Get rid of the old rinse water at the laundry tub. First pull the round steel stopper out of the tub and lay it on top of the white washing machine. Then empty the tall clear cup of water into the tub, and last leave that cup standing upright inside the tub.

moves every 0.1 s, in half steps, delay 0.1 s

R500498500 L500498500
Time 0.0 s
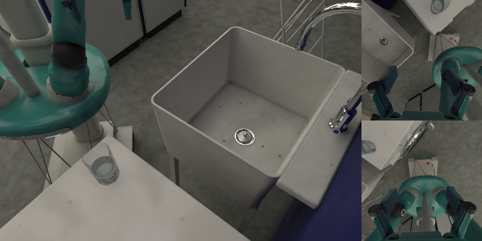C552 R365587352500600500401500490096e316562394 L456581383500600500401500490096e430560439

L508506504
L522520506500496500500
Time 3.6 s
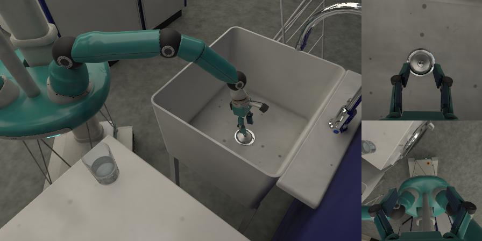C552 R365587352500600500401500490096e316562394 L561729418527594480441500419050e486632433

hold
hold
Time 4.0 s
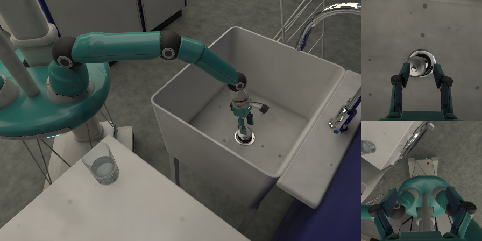C552 R365587352500600500401500490096e316562394 L561730418528594480441500419050e486634432

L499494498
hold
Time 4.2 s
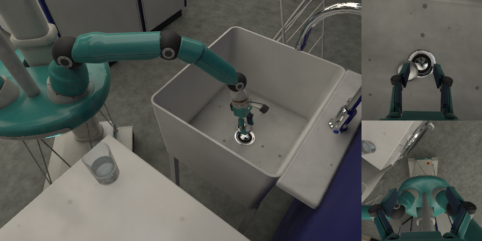C552 R365587352500600500401500490096e316562394 L561730418528594480441500419050e486634432

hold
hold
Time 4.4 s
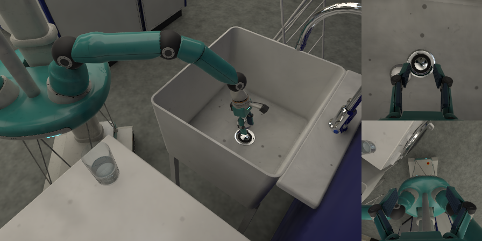C552 R365587352500600500401500490096e316562394 L561729417528594480441500419050e486634432

L500498507500494500500
L502498516500486500500
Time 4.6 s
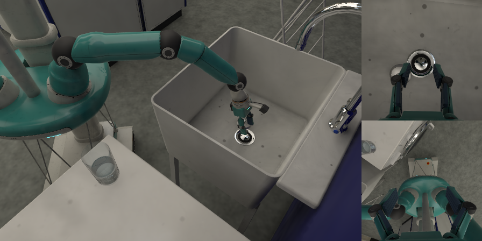C552 R365587352500600500401500490096e316562394 L561730418528594480442500418050e486634432

L502498526500480500500
L502498533501474502500
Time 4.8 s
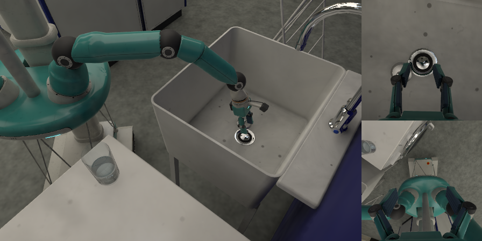C552 R365587352500600500401500490096e316562394 L561730420529594482447500415050e486633433

L504500539502468503500
L505500541501466502500
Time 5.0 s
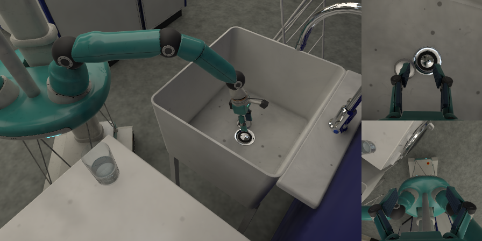C552 R365587352500600500401500490096e316562394 L562730424530594485456500410050e486633434

L503502542501466502500
L502504543501466504503
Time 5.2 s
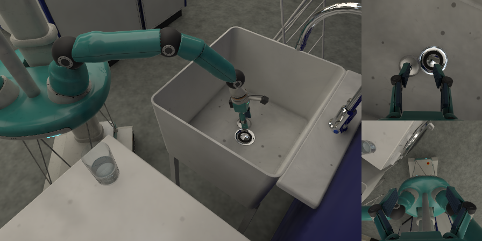C552 R365587352500600500401500490096e316562394 L562731429531595491471500404050e486633435

L501510539501470504500
L502516533501474502496
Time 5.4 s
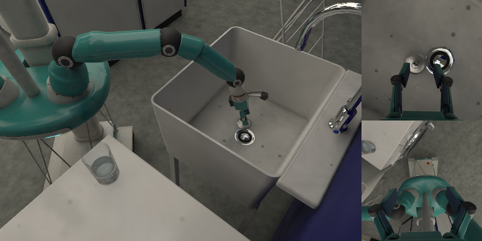C552 R365587352500600500401500490096e316562394 L562732433530595494482500402052e486635436

L500530520500484500500
L500538507500494500491
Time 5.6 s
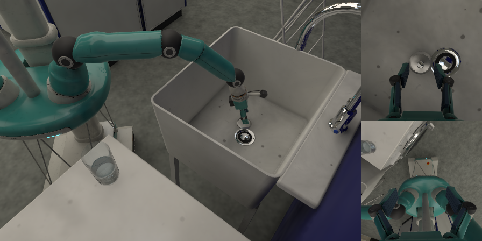C552 R365587352500600500401500490096e316562394 L563734436531595496488500401053e486636437

L498536501
L500524500
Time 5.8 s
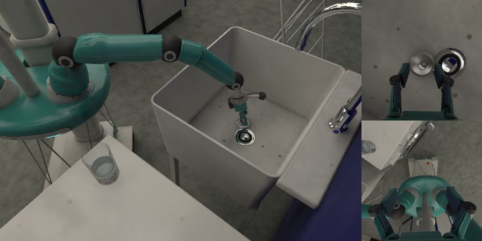C552 R365587352500600500401500490096e316562394 L562738436530595497490500401053e486640437

L500510500
hold
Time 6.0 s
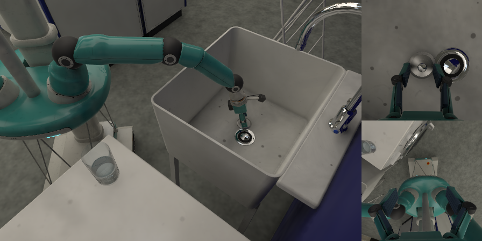C552 R365587352500600500401500490096e316562394 L562741436530595497489500401044e486644437

hold
L500496500500500500460
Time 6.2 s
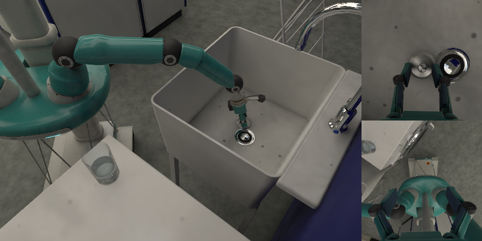C552 R365587352500600500401500490096e316562394 L562741436530595497489500401044e486644437

L500496500500500500460
L500498500500500500461
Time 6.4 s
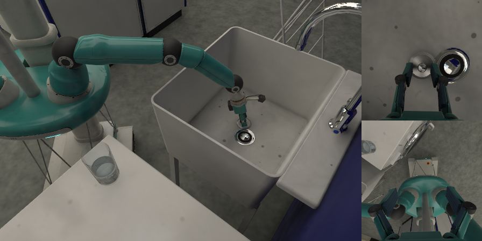C552 R365587352500600500401500490096e316562394 L562741436530595497489500401027e486644437

L500498500
hold
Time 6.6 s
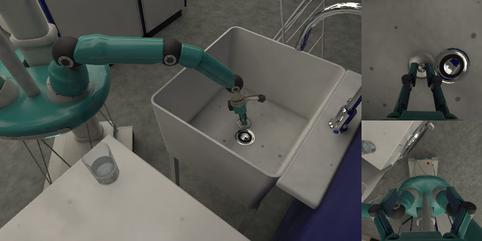C552 R365587352500600500401500490096e316562394 L563741436530595497489500401020e486644437

hold
hold
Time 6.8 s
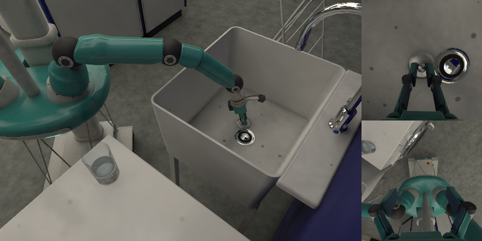C552 R365587352500600500401500490096e316562394 L563741436530595497489500401019e486644437

hold
L499478498
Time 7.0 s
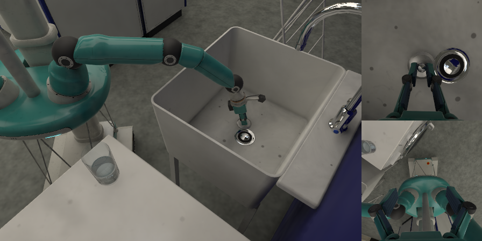C552 R365587352500600500401500490096e316562394 L563741436530595497489500401019e486644437

L498456494500502500500
R498496501 L495424484500506500500
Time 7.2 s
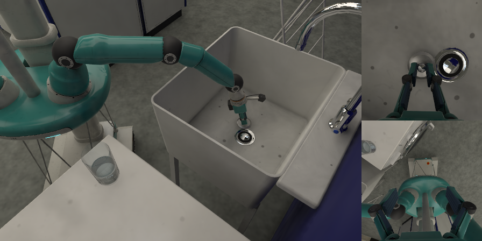C552 R365587352500600500401500490096e316562394 L562737435531595497489500401019e486639437

L488408474500512500500
L482400459500518500500
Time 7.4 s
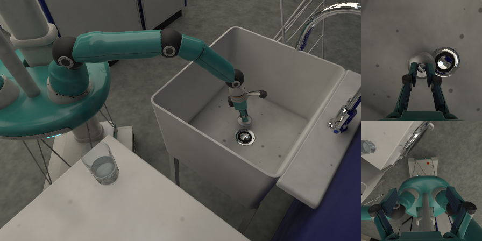C552 R365587352500600500401500490096e316562394 L562730434531595496486500401019e486635436

L474404444501524502500
L472408434501528502500
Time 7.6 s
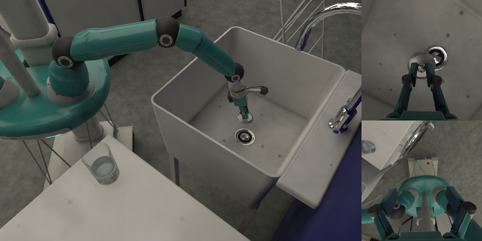C552 R365587352500600500401500490096e316562394 L559717427530595493477501403019e483619434

L470414428498530501500
L467418425498532501500
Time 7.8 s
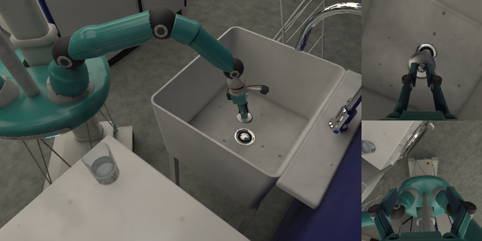C552 R365587352500600500401500490096e316562394 L555708419529595490466500406019e481610431

L465418422500534503500
L465418424501534502500
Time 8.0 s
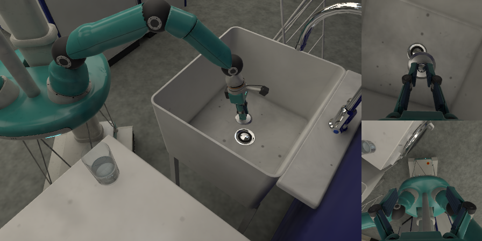C552 R365587352500600500401500490096e316562394 L553702413528595487458500409019e479606430

L464416427500534500500
L465412432498534501500
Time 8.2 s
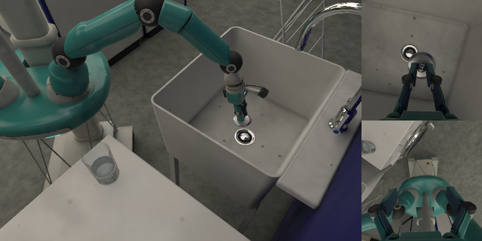C552 R365587352500600500401500490096e316562394 L549694405526595484447501415019e476600427

L464410434498534501500
L464408440498534501500
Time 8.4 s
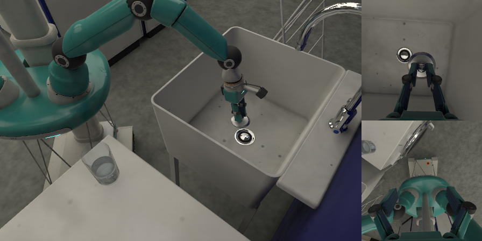C552 R365587352500600500401500490096e316562394 L545684398524595481436501423019e472594425

L463406443500534500500
L464404447501534502500
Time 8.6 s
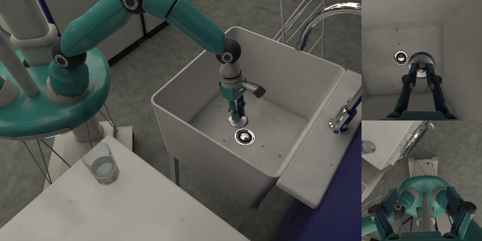C552 R365587352500600500401500490096e316562394 L540672390521595477425501434019e466586424

L464404447500534503500
L456410443498534501500
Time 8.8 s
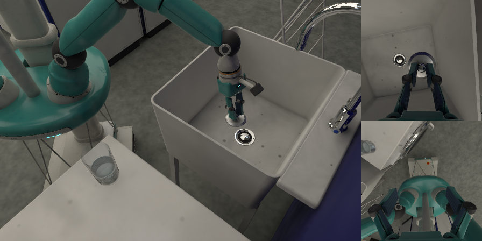C552 R365587352500600500401500490096e316562394 L536662384517595475417500444019e463582423

L450418438500536500500
L440430432500538500500
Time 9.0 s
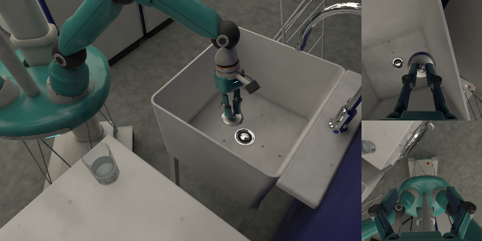C552 R365587352500600500401500490096e316562394 L530654378514595473411501455019e459579422

L436442426498538501500
L431458422498538501500
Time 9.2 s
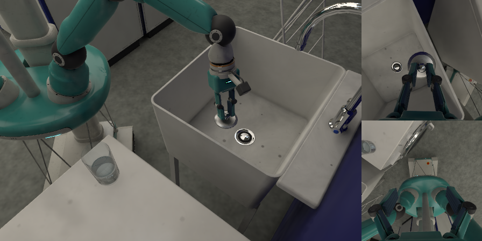C552 R365587352500600500401500490096e316562394 L523647370510595471405500469019e456576420

L427470420500538500500
L424480419500538500500
